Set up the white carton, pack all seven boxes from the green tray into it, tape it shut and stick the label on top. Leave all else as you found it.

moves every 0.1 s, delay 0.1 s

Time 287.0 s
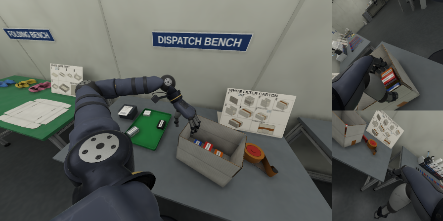C540 R619573196500600500539500592096t515488623i521605624m504606625r488606621l472604602e572557113 L515600341507599490421512559068t515494624i521412626m504412625r488411622l473410609e419556344 E553539

L455506526499492496500l499499500e464496470
L456508525499493497500
L459511525499494498500
R501500500 L459514524499496500500
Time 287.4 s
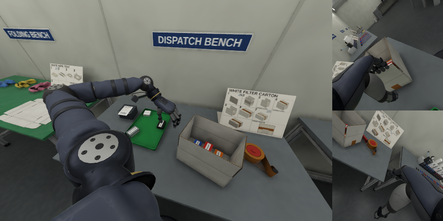C540 R620573196500600500539500592096t515488623i521605624m504606625r488606621l472604602e572557113 L497604353514598489415517550068t515494624i521412626m504412625r488411622l472410609e405554331 E553539

L460516523
L461519523500500502500
L461522522500501503500
L462524521501503504500
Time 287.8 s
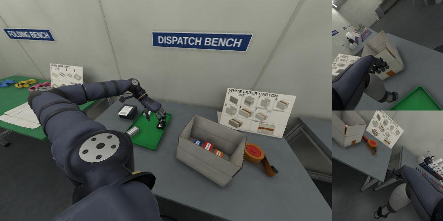C540 R620573196500600500539500592096t515488623i521605624m504606625r488606621l472604602e572557113 L479612363512599489414516549068t515494624i521412626m504412625r488411622l472410609e402553327 E553539

L463525521501504505500
L464526521501505506500
L464527521501505506500
L463527520501505505500
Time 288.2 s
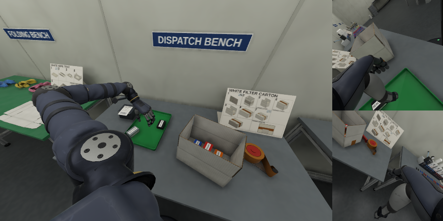C540 R620573196500600500539500592096t515488623i521605624m504606625r488606621l472604602e572557113 L462624372504599490417509555068t515494624i521412626m504412625r488411622l472410609e405553331 E553539

L463527520501504505500
R500500500 L463527520501504505500
L464527521502505505500
L466525520502505505500
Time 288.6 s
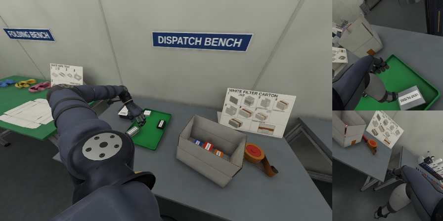C540 R620573196500600500539500592096t515488623i521605624m504606625r488606621l472604602e572557113 L445636382497600491421503561068t515494624i521412626m504412625r488411622l472410609e411555337 E553539

L479514512501503504500
L494504503
L500500499
hold
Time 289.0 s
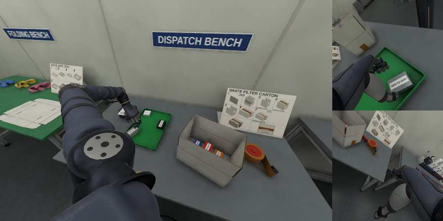C540 R620573196500600500539500592096t515488623i521605624m504606625r488606621l472604602e572557113 L439640385493599492422500563068t515495624i521412626m504412625r488411622l472410609e414556340 E553539

hold
hold
L501500501
L501500501
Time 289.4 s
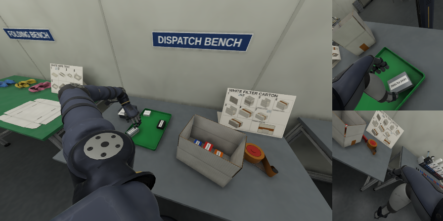C540 R620573196500600500539500592096t515488623i521605624m504606625r488606621l472604602e572557113 L439640385493599492422500563068t515495624i521412626m504412625r488411622l472410609e414556340 E553539

hold
R501500500
hold
hold
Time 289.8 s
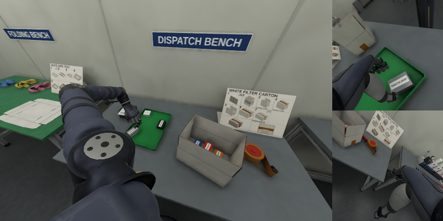C540 R620573196500600500539500592096t515488623i521605624m504606625r488606621l472604602e573557113 L440640385493599492422500563068t515495624i521412626m504412625r488411622l472410609e414557340 E553539

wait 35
L499516500t500497500i500502500m500503500r500503500l500503500
L499531500t500495500i500504500m500505500r500505500l500505500
L500533501r500505500l500504500
L500528501i500504500
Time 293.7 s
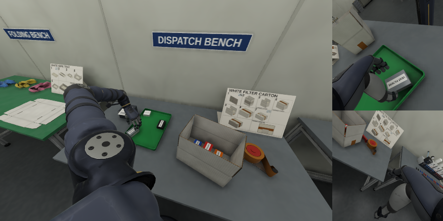C540 R620573196500600500539500592096t515488623i521605624m504606625r488606621l472604602e573557113 L439649385493599492422500563061t515491624i521414626m504415625r488415622l473414609e419559344 E553539

L499521500t500495500i500502500
L499515499t500499500
L500508500t500495500i500502500m500502500
Lt500502500i500501500m500501500
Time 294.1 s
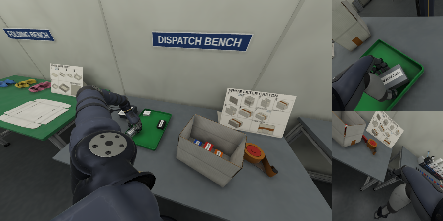C540 R620573196500600500539500592096t515488623i521605624m504606625r488606621l472604602e573557113 L439657385493599492422500563056t515488625i521417626m504417625r488416622l473415609e424562347 E553539

Lt500502500
Lm500499500
hold
hold
L500499499
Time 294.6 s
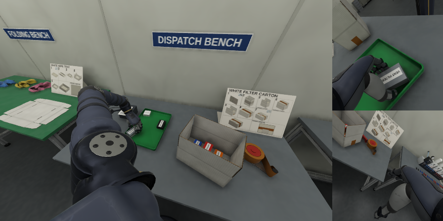C540 R620573196500600500539500592096t515488623i521605624m504606625r488606621l472604602e573557113 L439657385493599492422500563056t515489624i521418626m504417625r488416622l473415609e424562347 E553539

hold
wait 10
Lt500499500i500501500m500501500r500502500l500502500
Lt500495500i500504500m500505500r500505500l500505500
Lr500505500l500505500
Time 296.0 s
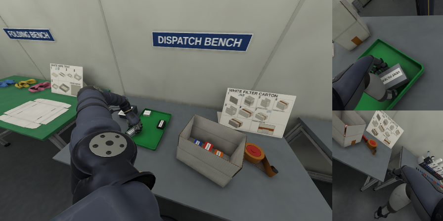C540 R620573196500600500539500592096t515488623i521605624m504606625r488606621l472604602e573557113 L439657385493599492422500563054t515488625i521419626m504419625r488419622l473417609e423562347 E553539

Lt500495500i500505500m500505500r500505500l500505500
Lt500496500i500505500m500505500r500505500l500505500
Lt500501500i500502500m500501500r500505500l500505500
Lt500494499i500503499r500501500
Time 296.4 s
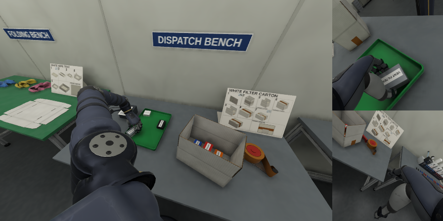C540 R620573196500600500539500592096t515488623i521605624m504606625r488606621l472604602e573557113 L439657385493599492422500563048t515486625i521423626m504423625r488424622l473424609e423562347 E553539

Lt501485498i500506499m500501500r500501500
L500499500t501477496i500509498m500504499r500502500
L501484499t501479496i500510498r500503499
L503464499t500479496i500513498m500507498l500502500
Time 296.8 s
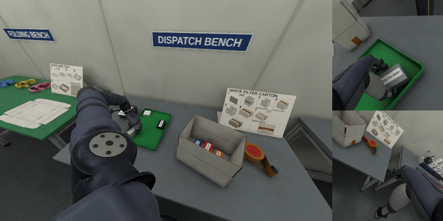C540 R620573196500600500539500592096t515488623i521605624m504606625r488606621l472604602e572556113 L439655385493599492422500563045t516483624i521423625m504423625r487423622l473425609e421560345 E553539

L513457496t500480496
L526462492
L536467490m500506499
L540470490499499500500
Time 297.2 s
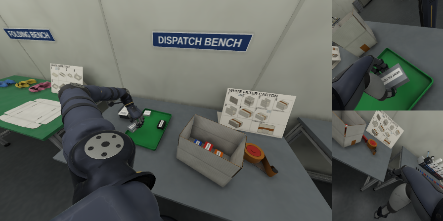C540 R620573197500600500539500592096t515488623i521605624m504606625r488606621l472604602e573557114 L450637382493599493422499563045t516483624i521423625m504423625r487424621l473427609e413556339 E553539

L541472490e494500495
L541472489499499499500e497502498
L541471488500499499500
L542471488500499500500
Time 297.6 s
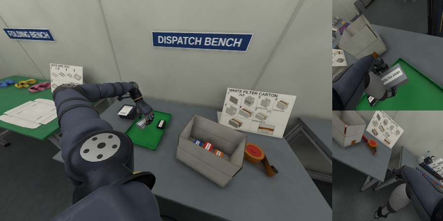C540 R620573196500600500539500592096t515488623i521605624m504606625r488606621l472604602e573557113 L468625377493599492421500562045t516483624i521423625m504423625r487424621l473427609e412556337 E553539

L542471489499499500500
R500500500 L542471489
L541472489500499500500
L541472489
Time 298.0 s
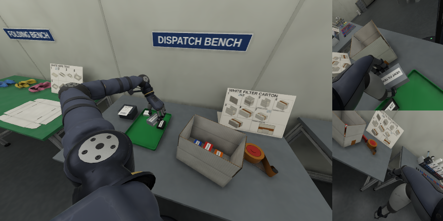C540 R620573196500600500539500592096t515488623i521605624m504606625r488606621l472604602e572557113 L486612372493599492420499561045t516483624i521423625m504423625r487424621l473427609e416556341 E553539

L541473488500499499500
L541475486
L542478485500499500500t499479496
L543482484500499500500
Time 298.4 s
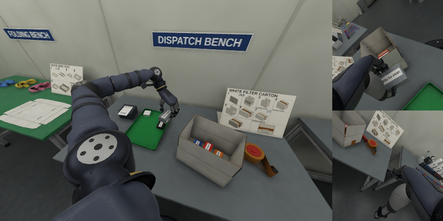C540 R620573196500600500539500592096t515488623i521605624m504606625r488606621l472604602e573557113 L505601366493599492420499560045t515483624i521423625m504423625r487424621l473427609e424556347 E553539

L543486482
L543489480500499499500
L543493477
Re501500500 L543497476e529497512
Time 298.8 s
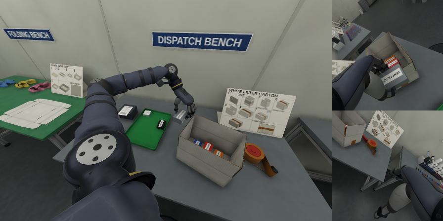C540 R620573196500600500539500592096t515488623i521605624m504606625r488606621l472604602e573557113 L524596357494599492419500559045t515483624i521424625m504423625r487423621l473427609e436557353 E553539

L544500475500499500500e532497512
L544501474e534499511
L544502474e536500510
L544501474e538499507
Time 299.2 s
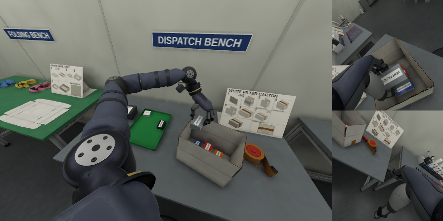C540 R620573196500600500539500592096t515488623i521605624m504606625r488606621l472604602e572557113 L544597345493599492419499558045t515483624i521424625m504423625r487423621l473427609e451557358 E553539

L544501474e539498505
L544501474500499499500e541499504
L544501474e543498501
L544501475e542498499
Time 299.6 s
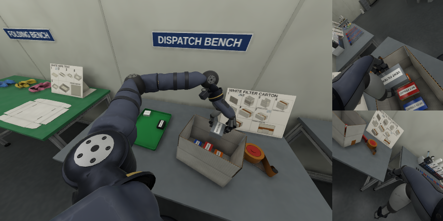C540 R620573196500600500539500592096t515488623i521605624m504606625r488606621l472604602e573557113 L564597333494599491418500557045t515483624i521424625m504423625r487423621l473427609e470555360 E553539

L530501482e530500498
L512500492e511500499
Le500500500
hold
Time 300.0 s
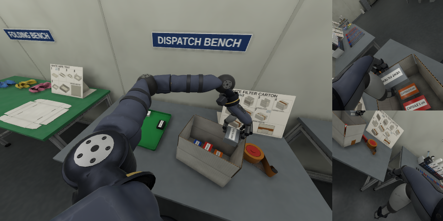C540 R620574197500600500539500592096t515488623i521605624m504606625r488606621l472604602e572557113 L572598329494599492418500557045t515483624i521424625m504423625r487423621l473427609e478556359 E553539

hold
hold
L500500500
hold
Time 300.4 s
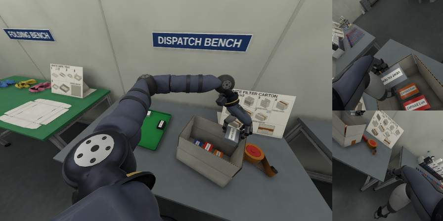C540 R620574196500600500539500592096t515488623i521605624m504606625r488606621l472604602e572557113 L572598329494599492418500557045t515483624i521424625m504423625r487423621l473427609e478556359 E553539

hold
hold
hold
hold
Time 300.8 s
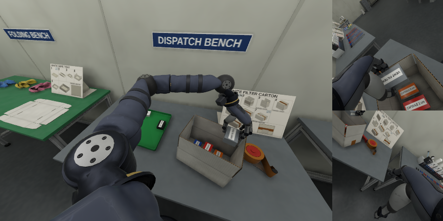C540 R620573196500600500539500592096t515488623i521605624m504606625r488606621l472604602e572557113 L572598329494599492418500557045t515483624i521424625m504423625r487423621l473427609e478556359 E553539

hold
hold
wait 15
L500503500
L500519500
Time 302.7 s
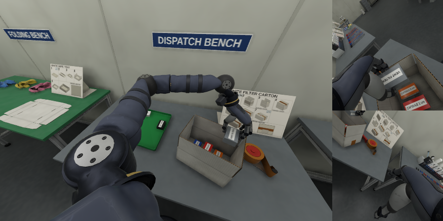C540 R620573196500600500539500592096t515488623i521605624m504606625r488606621l472604602e572557113 L572598329494599492418500557045t515483624i521424625m504423625r487423621l473427609e478556359 E553539

L500536500500501500500
L500544500
L500545500500501500500e502516499
L500544499e502514499
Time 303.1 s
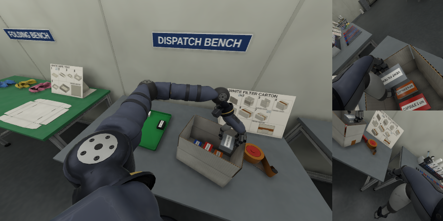C540 R620573196500600500539500592096t515488623i521605624m504606625r488606621l472604602e573557113 L572616329494599492419500558045t515483624i521424625m504423625r487423621l473427609e479563359 E553539

Re501500500 L500544499500501500500
L500544499500502500500
L500543500
L500538500
